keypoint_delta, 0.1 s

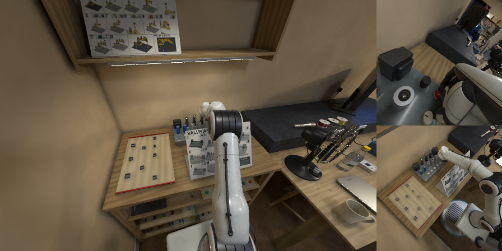R 233 672 776, -4 100 5, 97 3 26, 8, tips 21 44 155, 26 82 156, 9 64 89, -14 61 79, -31 60 72. Base. Camera 1545, 0 61 79, 100 0 0

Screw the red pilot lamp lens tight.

R500500500507500502492500498t500499500i500499500m500500500r499500500l501500500 B500500500
